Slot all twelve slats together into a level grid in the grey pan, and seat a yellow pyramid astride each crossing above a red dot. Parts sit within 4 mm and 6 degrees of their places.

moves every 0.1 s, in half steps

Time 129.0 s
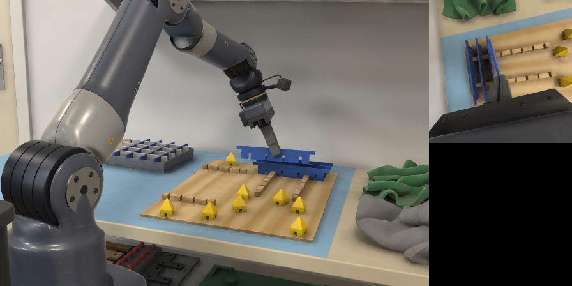C514 R539577539541591490477500403003e473492478

R435496534500474500500
R433498536500474500500
R431498534500472502500
R433498532500472502500
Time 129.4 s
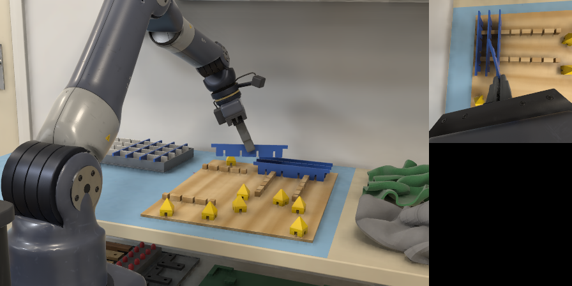C514 R523577548542591499500499400003e466489478

R435500532502474500500
R435498536502474500500
R437496534500472500500
R435496532500472500500
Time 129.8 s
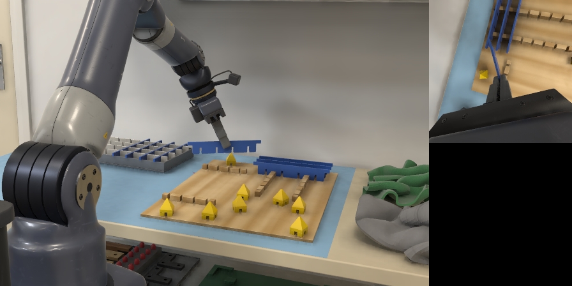C514 R509577556542590509521500402003e460487478

R433496532500474502500
R433498534500474502500
R433498534500472500500
R433498532500472500500
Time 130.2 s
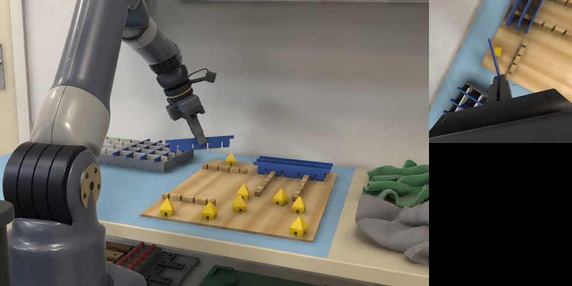C514 R493577563539591517540499409003e454487479

R433498532502472500500
R431498534502474500500
R431498534500474502500
R431498534500472502500
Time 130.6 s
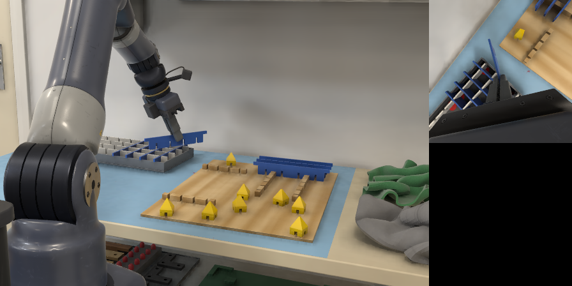C514 R478577571535591525558500419003e449487481

R431498532500472500500
R433498532500474500500
R435500532500474500500
R432498530500472500500
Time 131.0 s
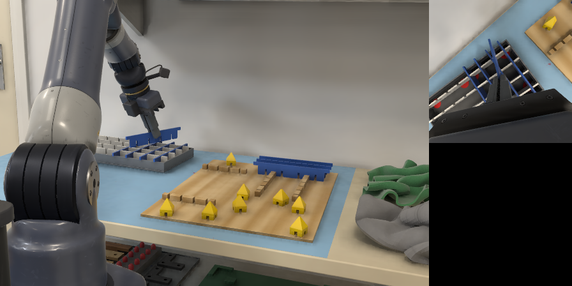C514 R463577579529591531574499433003e444489483

R431496532502472502500
R430498530502474502500
R432498530500474500500
R440498528500476500500
